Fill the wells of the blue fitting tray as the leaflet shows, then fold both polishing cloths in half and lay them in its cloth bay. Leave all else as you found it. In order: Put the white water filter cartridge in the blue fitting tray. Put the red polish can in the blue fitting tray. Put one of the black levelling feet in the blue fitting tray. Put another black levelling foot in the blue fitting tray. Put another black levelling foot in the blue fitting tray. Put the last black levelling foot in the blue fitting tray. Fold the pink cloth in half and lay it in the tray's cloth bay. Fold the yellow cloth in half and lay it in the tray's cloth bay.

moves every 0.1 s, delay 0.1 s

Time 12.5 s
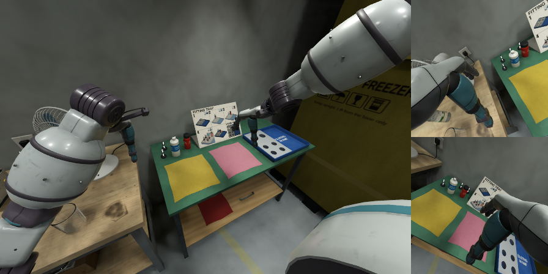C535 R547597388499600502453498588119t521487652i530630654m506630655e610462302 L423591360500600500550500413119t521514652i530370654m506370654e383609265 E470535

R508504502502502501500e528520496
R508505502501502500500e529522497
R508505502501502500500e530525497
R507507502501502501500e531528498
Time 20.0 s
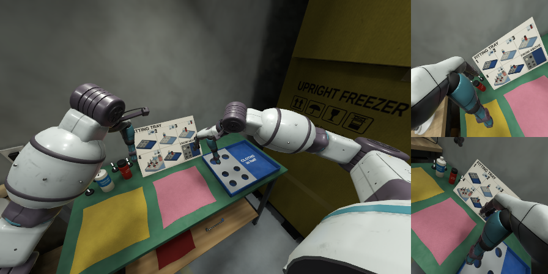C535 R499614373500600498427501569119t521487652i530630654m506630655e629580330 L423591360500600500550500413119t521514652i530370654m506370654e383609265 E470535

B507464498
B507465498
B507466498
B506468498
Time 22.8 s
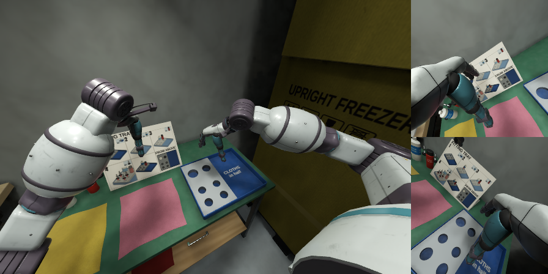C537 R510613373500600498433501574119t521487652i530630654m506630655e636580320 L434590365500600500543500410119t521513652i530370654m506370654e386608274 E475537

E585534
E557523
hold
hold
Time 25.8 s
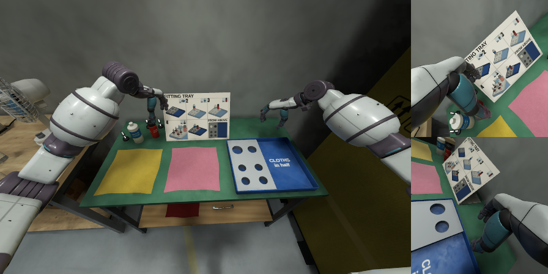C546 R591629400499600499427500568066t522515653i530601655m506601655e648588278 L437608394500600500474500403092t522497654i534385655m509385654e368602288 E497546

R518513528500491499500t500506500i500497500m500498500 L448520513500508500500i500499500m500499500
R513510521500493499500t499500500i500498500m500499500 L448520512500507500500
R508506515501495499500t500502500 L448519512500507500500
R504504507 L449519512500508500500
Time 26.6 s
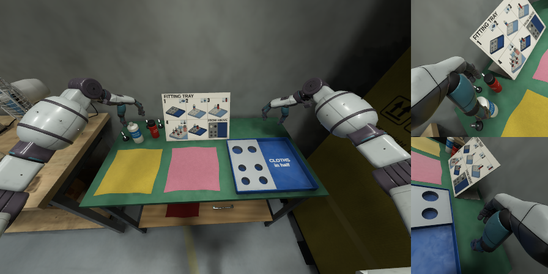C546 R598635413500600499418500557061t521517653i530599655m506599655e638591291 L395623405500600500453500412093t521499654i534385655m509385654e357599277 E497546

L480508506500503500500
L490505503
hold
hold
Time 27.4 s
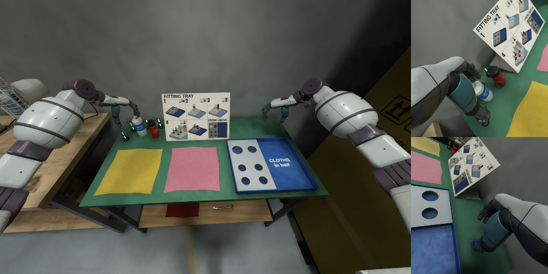C546 R598635413500600499418500557061t521517653i530599655m506599655e638591291 L387626408500600500450500414093t521499654i534385655m509385654e358598278 E497546

L502490527
L501489533
L501495531501500501500
L501504524
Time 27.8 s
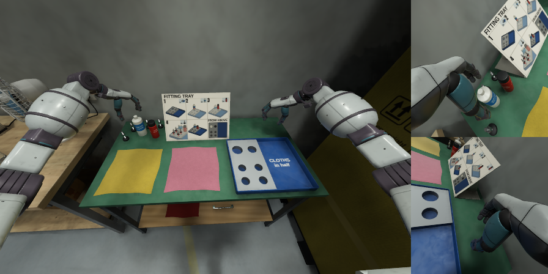C546 R598635413500600499418500557061t521517653i530599655m506599655e638591291 L387622419500600499450500414093t521499654i534385655m509385654e363595288 E497546

L500510513
L500511504
L499507500
hold
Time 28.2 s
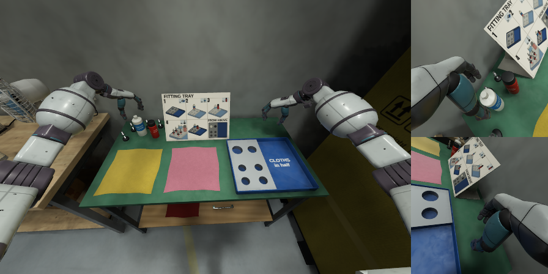C546 R598635413500600499418500557061t521517653i530599655m506599655e638591291 L388626424500600500450500414093t521499654i534385655m509385654e368595293 E497546

hold
hold
L500509502i500501500m500502500
L500517504499500500500t500497500i500505500m500505500
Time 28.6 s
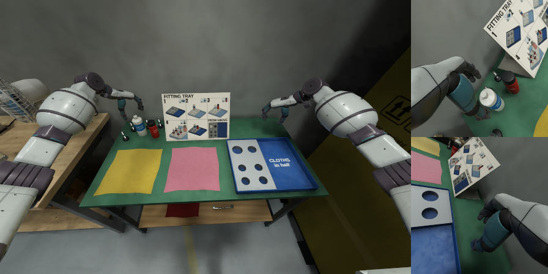C546 R598635413500600499418500557061t521517653i530599655m506599655e638591291 L388626424499600501450500414093t521499654i534385655m509385654e368595293 E497546

L500527503t500493500i500508500m500509500
L500531502t500490500i500510500m500510500
L500532500t500490500i500511500m500511500
L500527500t500491500i500511500m500511500
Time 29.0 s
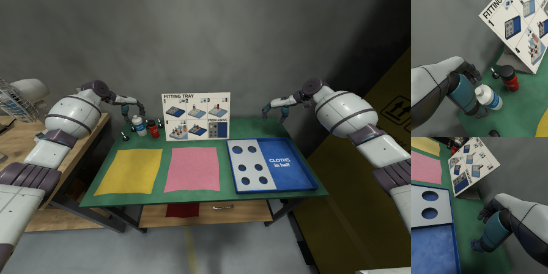C546 R598635413500600499418500557061t521517653i530599655m506599655e638591291 L388638425500600499450499414076t522491654i534394655m509395654e370598293 E497546

L500519500t500491500i500511500m500511500
L500515500t500491500i500511500m500506500
L500508500t500491500i500505500m500505500
Lt500501500i500501500m500501500
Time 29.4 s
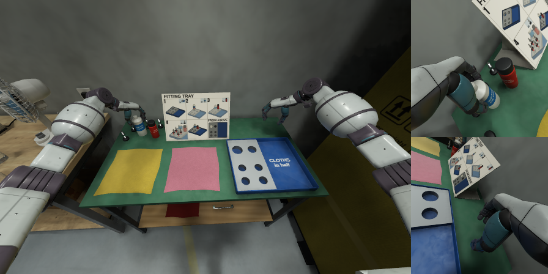C546 R598635413500600499418500557061t521517653i530599655m506599655e638591291 L388646425500600499450499414055t522481654i534406655m509406655e372601293 E497546

Lt501491498i499505499m500506498
Lt501479496i499511498m500511497
Lt502472494i498514497m500513496
L500498500t502474495
L500487500t502471494i498517497m500516496
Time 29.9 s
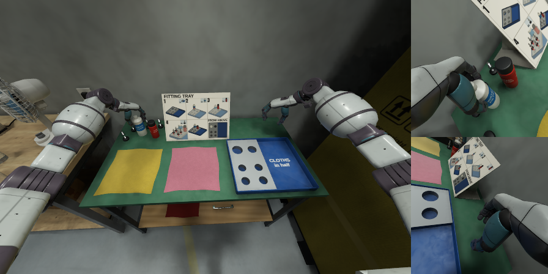C546 R598635413500600499418500557061t521517653i530599655m506599655e638591291 L388646425500600500450499414051t522479653i534407654m509408654e372602293 E497546

L500473500e493488502
L500457501
L500448499t502471494i499516497m499514496
L501443500t502473494i499515497
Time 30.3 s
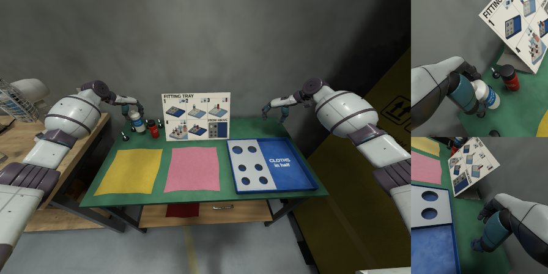C546 R598635413500600499418500557061t521517653i530599655m506599655e638591291 L388633425499600500450500414051t522480653i534408655m509409654e370598293 E497546

L502443500t501475495i498514497m499513496
L509445498t501476496i498513498m500512497
L518450495
L533465491t502477496
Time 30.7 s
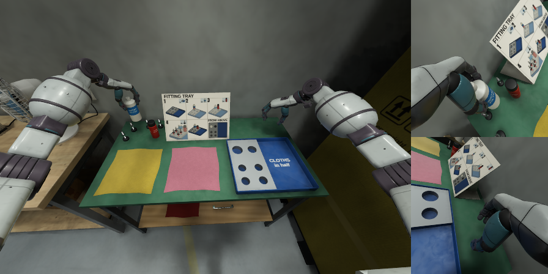C546 R598635413500600499418500557061t521517653i530599655m506599655e638591291 L390610424499600500450500414051t521480653i534408655m509409654e368590296 E497546

L546480487i499512498m500511497e500502499
L554495484t502478496e502509498
L554500484t501479497e505511498
L555502485i498511498e509512500
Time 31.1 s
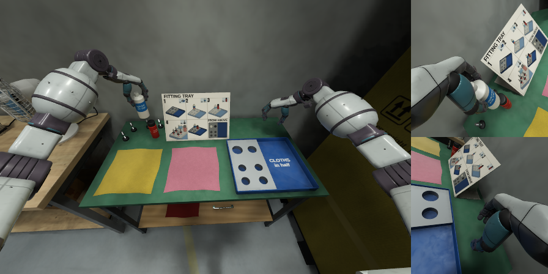C546 R598635412500600499418500557061t521517653i530599655m506599655e638591291 L409603419499600500450499414051t522480653i534408655m509409654e368589296 E497546

L554502485t501480497m500510498e510511502
L555504484
L555504484
L555502485
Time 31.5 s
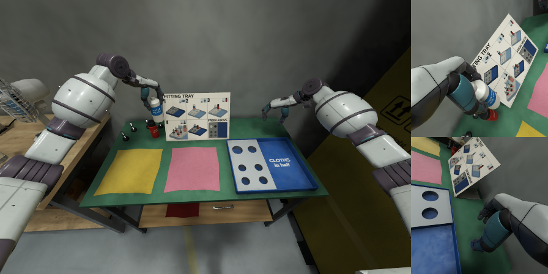C546 R598635413500600499418500557061t521517653i530599655m506599655e638591291 L432605412499600500450499413051t522481653i534408655m509409655e372595297 E497546

L555505484
L554506484
L554506484t502481497i499510498
L554507485
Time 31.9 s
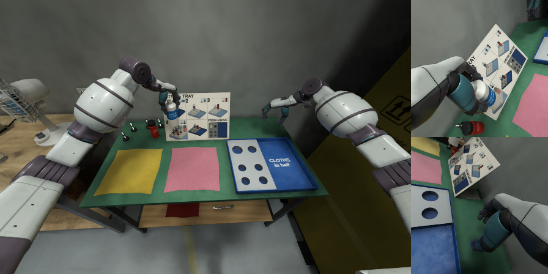C546 R598635413500600499418500557061t521517653i530599655m506599655e638591291 L455607406499600500450499413051t522481653i534408655m509409655e379600300 E497546

L554508485
L554509484
L554509484500500499500
L554510484
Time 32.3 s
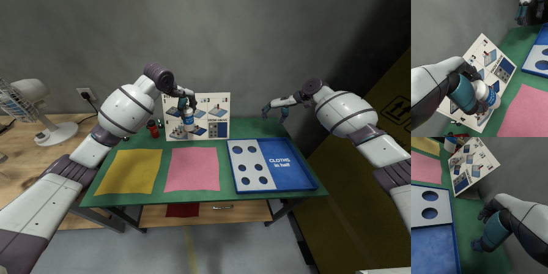C546 R598635413500600499418500557061t521517653i530599655m506599655e638591291 L477611399499600500450499413051t522481653i534409655m509409655e389605304 E497546

L553511485e528509509
L553512485e528508509
L553513485
L553514484
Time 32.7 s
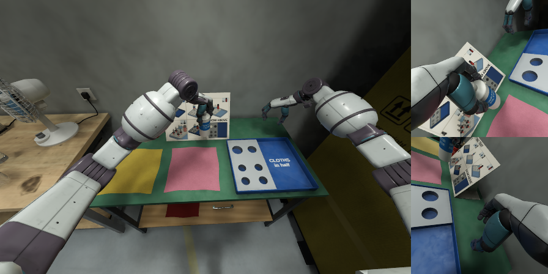C546 R598635413500600499418500557061t521517653i530599655m506599655e638591291 L500616393500600500450500413051t522481653i534409655m509409655e401609308 E497546

L553514485
L553513485
L553514484
L552513484
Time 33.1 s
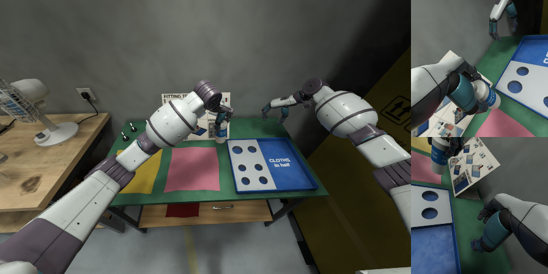C546 R598635413500600499418500557061t521517653i530599655m506599655e638591291 L522622386500600499450499413051t522481653i534409655m509409655e416613311 E497546

L551514484
L545515487e531505502
L537517489
L522517494
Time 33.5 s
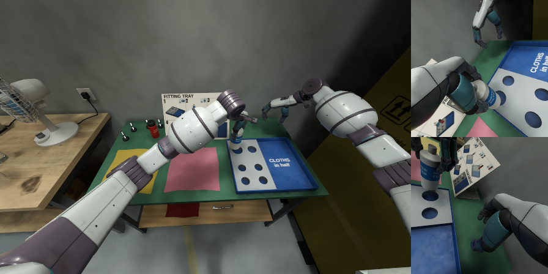C546 R598635413500600499418500557061t521517653i530599655m506599655e638591291 L542629381500600499450499414051t522481653i534409655m509409655e431617312 E497546

L509517497
L501510499
hold
hold
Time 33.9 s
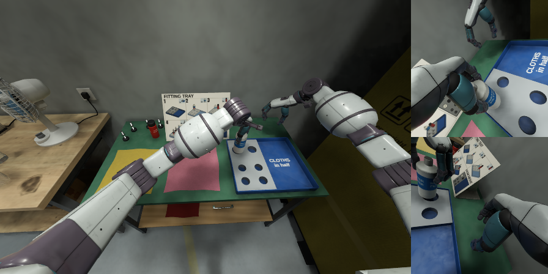C546 R598635413500600499418500557061t521517653i530599655m506599655e638591291 L546635379500600500450500414051t522481653i534409655m509409655e435619310 E497546

hold
hold
L500500502
L500501505
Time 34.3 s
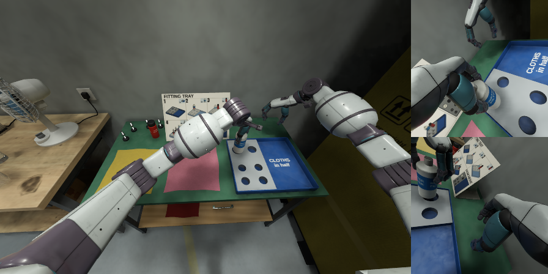C546 R598635413500600499418500557061t521517653i530599655m506599655e638591291 L546635379500600500450500414051t522481653i534409655m509409655e435619310 E497546

L500502506
L500502504
L500503502t500481497
L500504500
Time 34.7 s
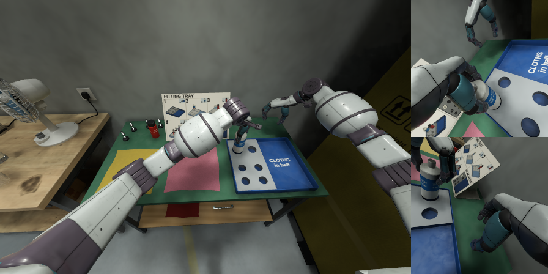C546 R598635413500600499418500557061t521517653i530599655m506599655e638591291 L546636381500600499450500414051t522481653i534409655m509409655e435619310 E497546

L499505500
L499505500
L500505500
L500505499
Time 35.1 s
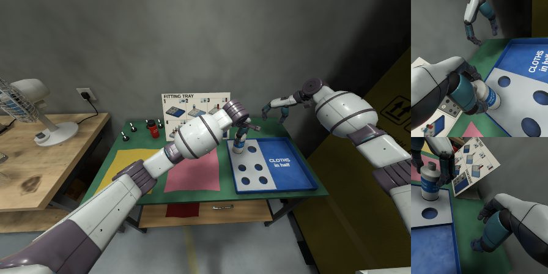C546 R598635413500600499418500557061t521517653i530599655m506599655e638591291 L546638381500600500450500414051t522481653i534409655m509409655e435620310 E497546

L500504500
L500504500
L500504500
L500505500
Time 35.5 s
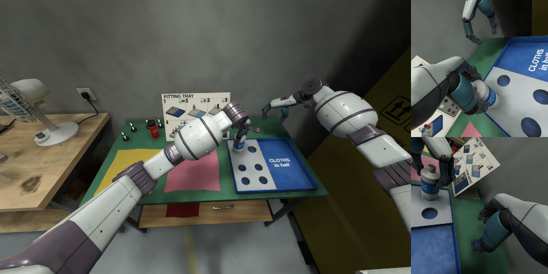C546 R598635413500600499418500557061t521517653i530599655m506599655e638591291 L546640381500600500450500414051t522481653i534409655m509409655e435621309 E497546

L500505500
L500505500
L500505500
L500504500
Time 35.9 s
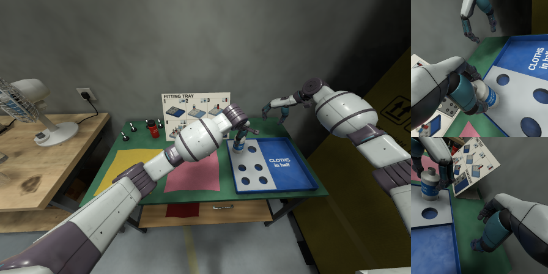C546 R598635413500600499418500557061t521517653i530599655m506599655e638591291 L546643381500600500450500414051t522481653i534409655m509409655e435622308 E497546

L500504499
L500503499
L500502500
hold
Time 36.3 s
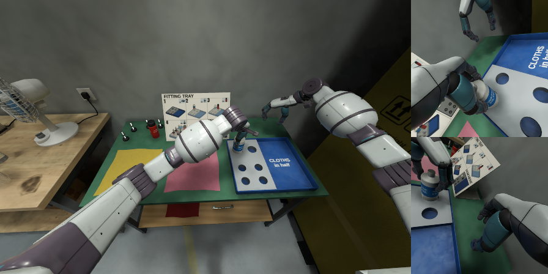C546 R598635413500600499418500557061t521517653i530599655m506599655e638591291 L546645381500600500450500414051t522481653i534409655m509409655e435623307 E497546

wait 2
L500500500t500490499i499505499m500505498
Lt499500500i500501500m500501500
Lt500501500i500499500m500499500
Li500499500
Lt501500500i500498500m500499500
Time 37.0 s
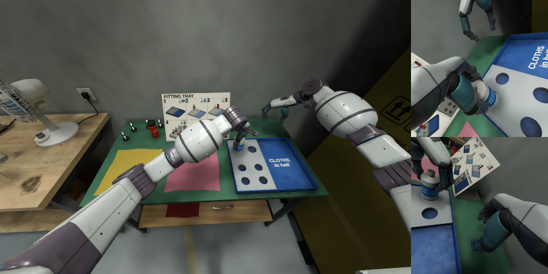C546 R598635413500600499418500557061t521517653i530599655m506599655e638591291 L546645381500600500450500414054t521483653i534408655m509409655e435623307 E497546

Lm500499500
Lt500504500i500495500m500494500
Lt499507500i500491500m500490500
Lt499510500i500489500m500488500
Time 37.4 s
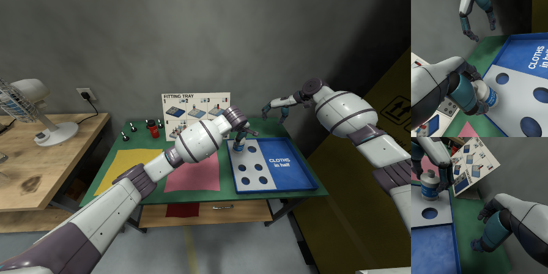C546 R598635413500600499418500557061t521517653i530599655m506599655e638591291 L546645381500600500450500414058t522484653i534405655m509406655e435623307 E497546

Lt499510500i499489500m500488500
Lt500506500i499492500
Lt500502500
Lt500499500
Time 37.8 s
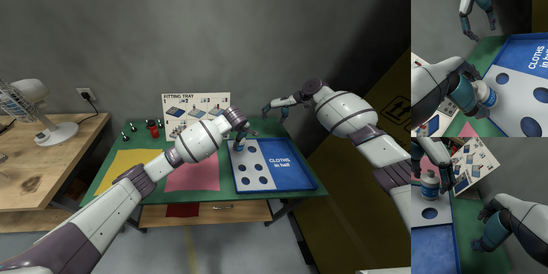C546 R598635413500600499418500557061t521517653i530599655m506599655e638591291 L546645381500600500450500414083t521495654i534392655m509392655e435623307 E497546

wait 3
L500494500
L500483500
L498469500e499486511
L493459500
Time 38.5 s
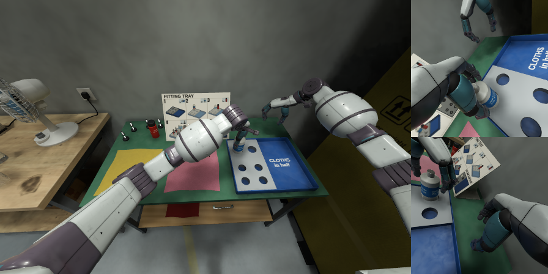C546 R598635413500600499418500557061t521517653i530599655m506599655e638591291 L546642381500600500450500414083t521494654i533390655m509391655e435622308 E497546

L481460502
L465473502
L452486503
L446495503
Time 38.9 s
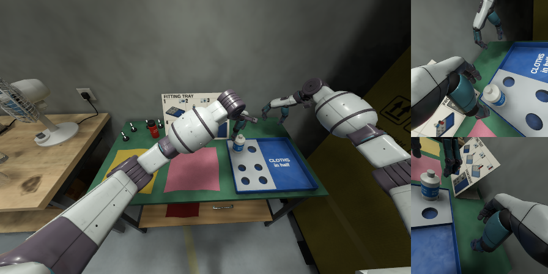C546 R598635413500600499418500557061t521517653i530599655m506599655e637591291 L538627382500600500450500414083t521494654i533390655m509390655e429616312 E497546

L445499503e456499489
L446501503
L446500503
L446500503
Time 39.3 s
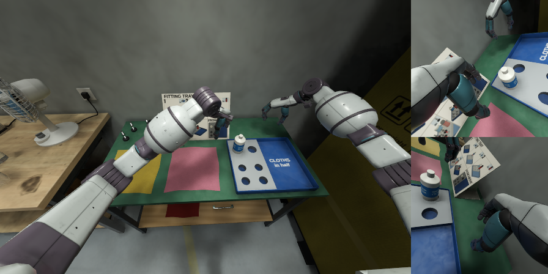C546 R598635413500600499418500557061t521517653i530599655m506599655e638591291 L516625383500600500450500414083t521494654i533390655m509390655e411616307 E497546

L446500503
L446500503
L446501503
L446501504e461491480
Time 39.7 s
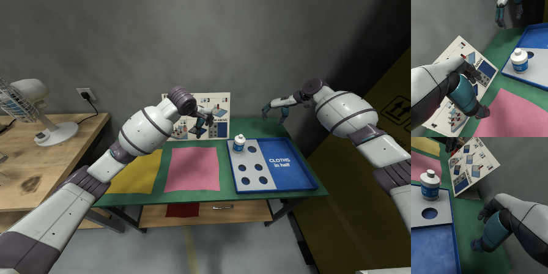C546 R598635413500600499418500557061t521517653i530599655m506599655e638591291 L493625384500600500450500414083t521494654i533390655m509390655e395615299 E497546

L446500504
L446499505
L447501506
L447501508
